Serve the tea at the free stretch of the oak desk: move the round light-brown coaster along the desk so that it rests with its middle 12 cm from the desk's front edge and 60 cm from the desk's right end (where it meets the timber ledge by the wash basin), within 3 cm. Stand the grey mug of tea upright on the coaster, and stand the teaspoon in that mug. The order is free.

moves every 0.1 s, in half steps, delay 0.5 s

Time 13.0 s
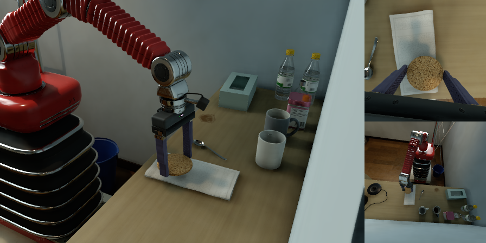C529 R500640431506600496439501421099

R482544454
R493536483500502500515
R500520498
hold
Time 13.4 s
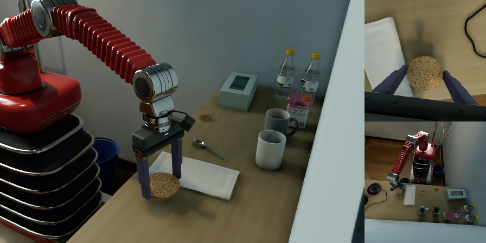C529 R491641409505600496431500428099

hold
hold
hold
hold
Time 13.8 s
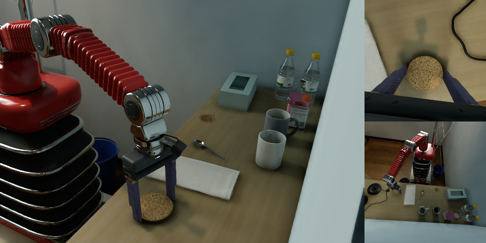C529 R489649403504600496429500430099

hold
R500478502
R502458504498500498500
R513432519494496496500
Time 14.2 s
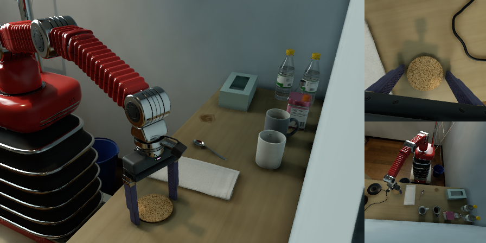C529 R489650403504600495429500430114

R527422538493494493500
R547434560489490487500
R560462575485486483490
R566474584484484481500
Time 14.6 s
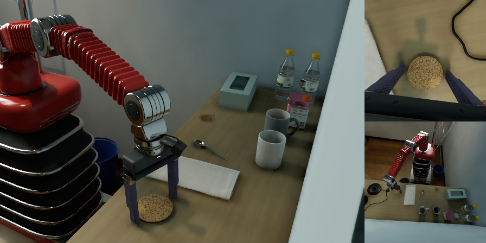C529 R489646404505600495429500430114

R567476586484484481500
R567476586485484481500
R567476586486484479500
R567476588486484477500
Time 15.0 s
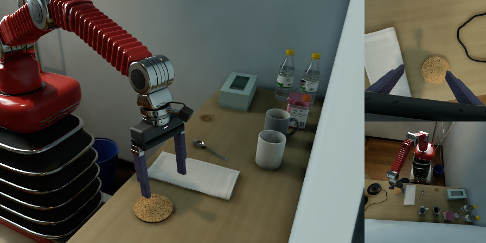C529 R498634415514598487434500425114

R567478590488484477500
R569476590488484477500
R569474590488484477500
R567476590488484477500
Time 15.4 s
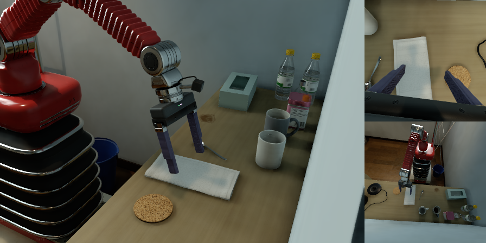C529 R513630433530593478443499418104

R567476590490484477500
R567476592492484477500
R567474592492484475500
R567474592492484475500
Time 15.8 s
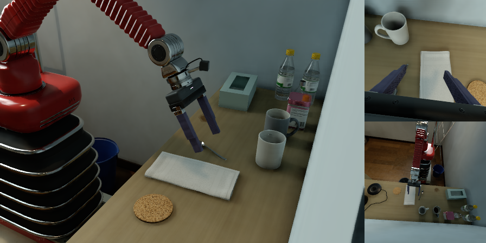C529 R528625453548584474453500412104

R569474590492486475500
R571480588492486475500
R575488586492486475500
R585504571494488479500
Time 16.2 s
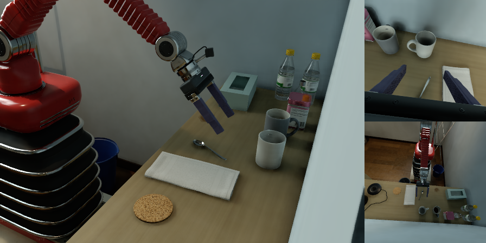C529 R543621472564572475464500407104

R586518549497492484500
R570526526499494490500
R547522510
R522510500
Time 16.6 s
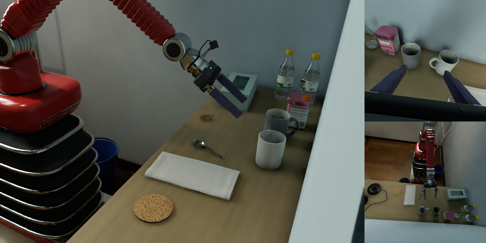C529 R558617490578558478474500404104

R506500498500500498500
hold
hold
hold
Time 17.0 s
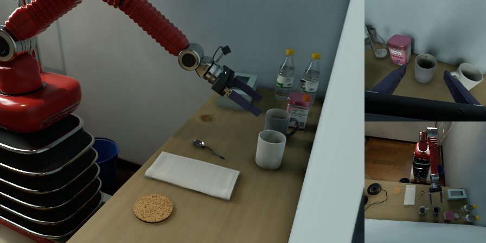C529 R573622496583552481478500402104

hold
R512504497
R527514492
R543526487
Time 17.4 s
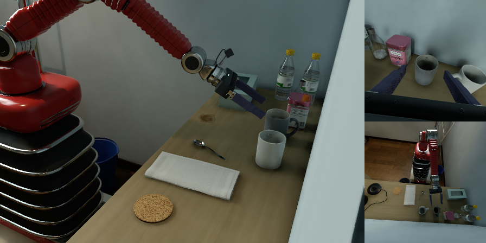C529 R574623496584552481478500402104

R555532484
R562536483
R558534483500500498486
R545526488
R529516492500500500500
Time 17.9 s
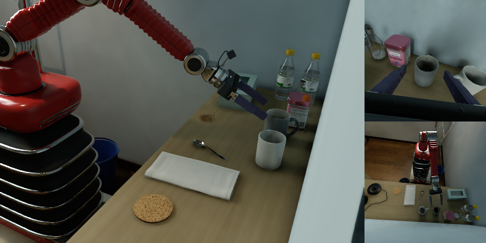C529 R578625495584552481478500402104

R514504497
hold
hold
hold
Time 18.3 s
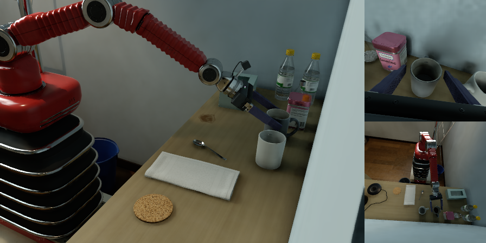C529 R590634492583552481477500403104

R498496500500500500467
hold
hold
R500494500
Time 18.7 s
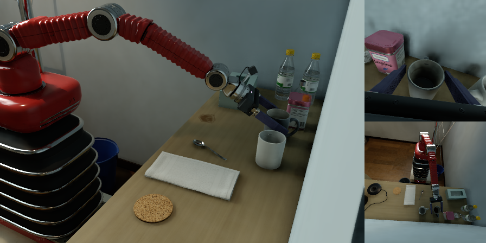C529 R593635491583552481478500403103

hold
hold
hold
hold
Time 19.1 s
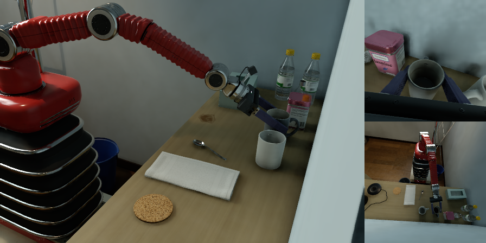C529 R593635491583552481478500403078

hold
hold
hold
R496486500
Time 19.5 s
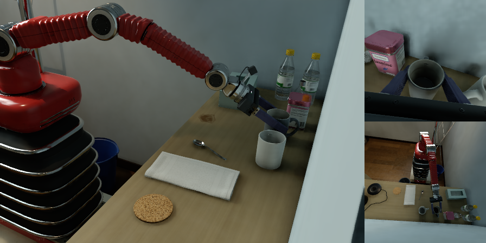C529 R593635491583552481478500403078

R492476501
R488464503
R484460505
R488462503
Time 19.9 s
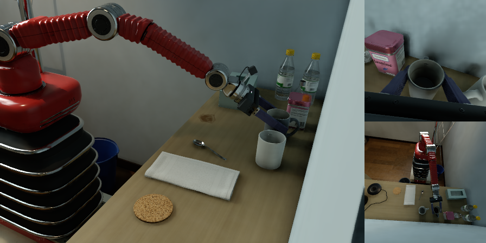C529 R593635491583552481478500403078

R492472501
R494486502
hold
hold
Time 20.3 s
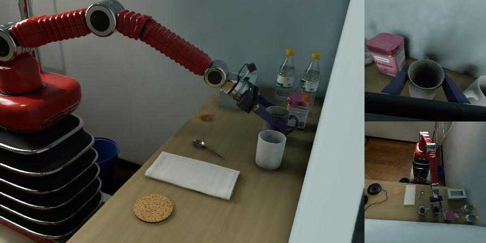C529 R591631491583552481478500403078

hold
hold
hold
hold
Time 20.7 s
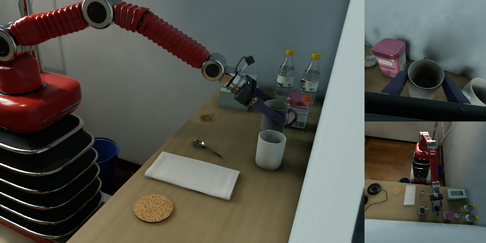C529 R590627492583552481478500403078

hold
R486494505
R467494509500500498500
R445490514
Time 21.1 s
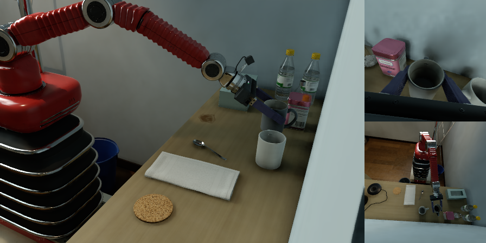C529 R590627492583552481478500403078

R423488514
R405488510500502502500
R398490502500504502500
R395492486500504502500
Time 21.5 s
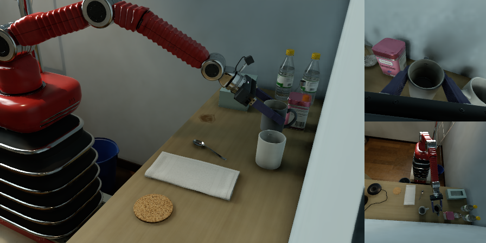C529 R588627492583552481478500403078

R396494470500506500500
R403494454500510500500
R411496439500512502500
R420494425500514502500
